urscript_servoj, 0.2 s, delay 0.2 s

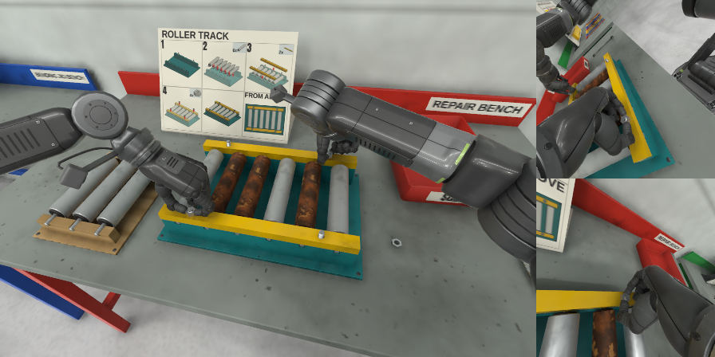R joints 96 7 -81 72 47 -99 90, 632 -21 67, 0 0 -100, 86 -51 0, 5, tips 18 32 106, 18 60 107, 6 44 72, -10 40 63, -21 39 57. L joints 107 69 -96 110 123 -68 -56, 421 235 68, 0 0 -100, 1 100 0, 5, tips 18 -32 106, 18 -60 108, 7 -43 72, -9 -41 64, -21 -39 59. Torso joints 182. Base. Camera 162 19 458, 69 16 -71, 20 -98 -3
servoj([1.6785, 0.1227, -1.4186, 1.2571, 0.8182, -1.7209, 1.5723]) # right
rq_move(242) # right
set_thumb([0.018, 0.032, 0.106]) # right
set_index([0.018, 0.060, 0.107]) # right
set_middle([0.006, 0.044, 0.072]) # right
set_ring([-0.010, 0.040, 0.063]) # right
set_little([-0.021, 0.039, 0.057]) # right
servoj([1.8729, 1.1972, -1.6760, 1.9143, 2.1471, -1.1789, -0.9752]) # left
rq_move(241) # left
set_thumb([0.018, -0.032, 0.106]) # left
set_index([0.018, -0.060, 0.108]) # left
set_middle([0.007, -0.043, 0.072]) # left
set_ring([-0.009, -0.041, 0.064]) # left
set_little([-0.021, -0.039, 0.059]) # left
set_torso([0.182])
set_base([0.000, 0.000, 0.0000])

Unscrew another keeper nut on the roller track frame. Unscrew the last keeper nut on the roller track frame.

servoj([1.6736, 0.2164, -1.4110, 1.3596, 0.8457, -1.5628, 1.3386]) # right
rq_move(255) # right
set_thumb([0.018, 0.036, 0.104]) # right
set_index([0.019, 0.055, 0.105]) # right
set_middle([0.007, 0.044, 0.067]) # right
set_ring([-0.010, 0.040, 0.059]) # right
set_little([-0.020, 0.040, 0.054]) # right
servoj([1.8940, 1.2773, -1.6897, 2.0300, 1.9960, -1.0383, -0.6445]) # left
rq_move(255) # left
set_thumb([0.018, -0.037, 0.104]) # left
set_index([0.019, -0.054, 0.105]) # left
set_middle([0.007, -0.043, 0.067]) # left
set_ring([-0.010, -0.040, 0.060]) # left
set_little([-0.020, -0.040, 0.055]) # left
set_base([0.000, 0.000, 0.0001])
